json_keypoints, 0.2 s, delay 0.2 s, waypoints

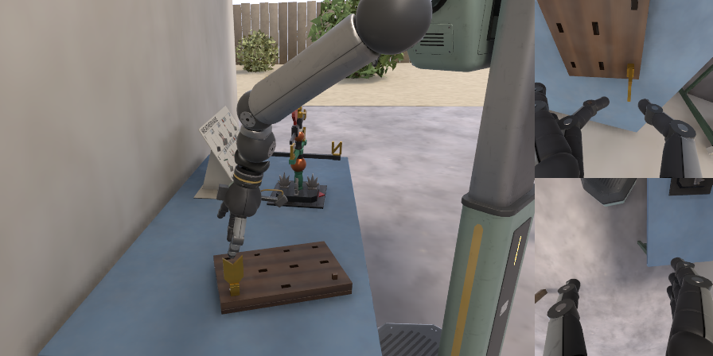R 459 -371 453, 0 0 -100, 76 65 0, 126, tips 0 -75 145, 23 74 147, 0 74 147, -23 74 147. L 197 616 162, 18 18 -97, -84 54 -6, 42, tips 0 30 145, 23 -102 129, 0 -29 147, -23 -101 131. Base. Camera -438 1051 609, 71 -60 -36, -65 -76 -2
{"right": {"points": [459.3, -370.4, 573.3, 403.3, -417.9, 453.5, 514.9, -323.6, 453.1], "thumb": [0.0, -75.3, 145.1], "index": [23.0, 73.7, 146.7], "middle": [0.0, 73.7, 146.7], "ring": [-23.0, 73.7, 146.7]}, "left": {"points": [175.3, 593.5, 278.0, 171.6, 632.1, 160.3, 223.3, 598.9, 163.9], "thumb": [0.0, 30.2, 144.7], "index": [23.0, -102.3, 129.0], "middle": [0.0, -29.1, 146.6], "ring": [-23.0, -100.5, 131.1]}, "base": [0.0, 0.0, 0.000]}

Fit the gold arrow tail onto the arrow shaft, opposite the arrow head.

{"right": {"points": [459.4, -370.2, 573.5, 403.4, -417.6, 453.7, 515.0, -323.3, 453.3], "middle": [0.0, 73.6, 146.8], "ring": [-23.0, 73.6, 146.8]}, "left": {"points": [172.0, 597.3, 243.0, 166.1, 636.6, 125.7, 219.9, 606.4, 129.1], "thumb": [0.0, 29.8, 144.7], "index": [23.0, -102.4, 128.9], "middle": [0.0, -28.5, 147.2], "ring": [-23.0, -103.8, 127.8]}, "base": [0.0, -0.1, 0.000]}
